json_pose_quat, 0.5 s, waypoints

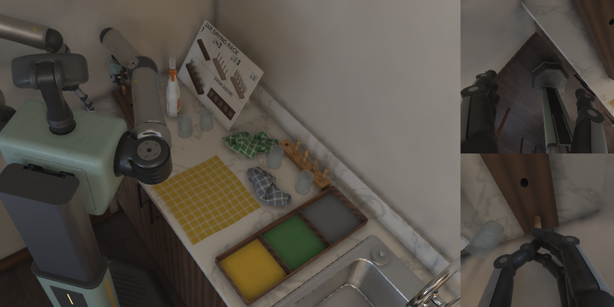R 693 130 1024, 27 13 -96, -50 87 -3, 0, tips 0 -3 143, 23 -1 143, 0 11 147, -23 -5 143. L 431 222 1095, 0 0 -100, 0 -100 0, 126, tips 0 76 145, 23 -74 147, 0 -74 147, -23 -74 147. Base. Camera -668 -554 2320, 64 9 -76, 22 -97 8
{"right": {"position": [0.693, 0.130, 1.024], "rotation": [0.146, -0.258, 0.955, 0.026], "gripper": 0.000, "thumb": [0.000, -0.003, 0.143], "index": [0.023, -0.001, 0.143], "middle": [0.000, 0.011, 0.147], "ring": [-0.023, -0.005, 0.143]}, "left": {"position": [0.431, 0.222, 1.095], "rotation": [0.001, 1.000, 0.000, 0.000], "gripper": 0.126, "thumb": [0.000, 0.076, 0.145], "index": [0.023, -0.074, 0.147], "middle": [0.000, -0.074, 0.147], "ring": [-0.023, -0.074, 0.147]}, "base": [0.000, 0.000, 0.000]}

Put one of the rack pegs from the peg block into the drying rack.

{"right": {"position": [0.692, 0.130, 1.019], "rotation": [0.143, -0.259, 0.955, 0.025], "thumb": [0.000, 0.018, 0.130], "index": [0.023, -0.004, 0.141], "middle": [0.000, -0.006, 0.140], "ring": [-0.023, -0.009, 0.140]}, "left": {"position": [0.432, 0.222, 1.094], "rotation": [0.000, 1.000, 0.000, -0.001]}}
